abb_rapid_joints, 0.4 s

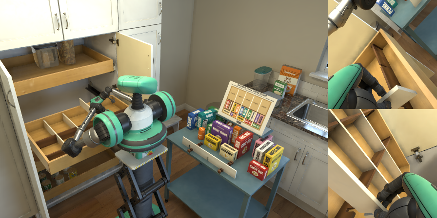R joints 56 18 -40 70 68 -71 -65, 607 -41 1052, 35 3 -94, 4 100 5, 3, tips 15 37 124, 23 54 125, 7 55 125, -10 43 56, -22 42 51. L joints 46 28 -52 114 63 -76 -30, 393 -37 1051, 21 -1 -98, 3 100 0, 0, tips 15 -35 124, 17 -52 125, 6 -44 65, -10 -41 58, -21 -40 52. Torso joints 379. Base. Camera -1056 829 2153, 62 -60 -50, -68 -73 4
T_ROB_R: MoveAbsJ [55.7,17.6,-39.6,70.3,68.0,-70.6,-65.1], vmax, fine, tool0;
T_ROB_R: g_MoveTo 3.0;
T_ROB_R: Set_thumb [14.5,36.6,124.0];
T_ROB_R: Set_index [23.5,54.2,125.5];
T_ROB_R: Set_middle [6.5,54.9,125.1];
T_ROB_R: Set_ring [-10.3,43.1,55.9];
T_ROB_R: Set_little [-22.1,41.5,50.6];
T_ROB_L: MoveAbsJ [45.5,27.5,-51.9,113.8,63.0,-76.0,-30.1], vmax, fine, tool0;
T_ROB_L: g_MoveTo 0.0;
T_ROB_L: Set_thumb [15.3,-35.2,123.9];
T_ROB_L: Set_index [16.5,-52.0,125.5];
T_ROB_L: Set_middle [6.4,-43.7,64.5];
T_ROB_L: Set_ring [-9.5,-40.7,57.6];
T_ROB_L: Set_little [-21.3,-40.4,52.3];
Set_torso [379.3];
Set_base [0.0,0.0,0.0];

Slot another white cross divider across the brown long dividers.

T_ROB_R: MoveAbsJ [53.5,19.4,-39.7,75.1,67.5,-70.9,-62.8], vmax, fine, tool0;
T_ROB_R: g_MoveTo 0.0;
T_ROB_R: Set_thumb [16.3,45.1,121.1];
T_ROB_R: Set_index [22.1,48.2,123.5];
T_ROB_R: Set_middle [6.5,50.9,123.1];
T_ROB_R: Set_ring [-10.4,43.3,55.8];
T_ROB_R: Set_little [-21.6,41.6,51.0];
T_ROB_L: Set_thumb [17.0,-58.1,114.9];
T_ROB_L: Set_index [21.4,-28.0,113.8];
T_ROB_L: Set_middle [6.4,-44.7,63.2];
T_ROB_L: Set_ring [-10.5,-41.6,56.9];
T_ROB_L: Set_little [-21.5,-41.9,50.6];
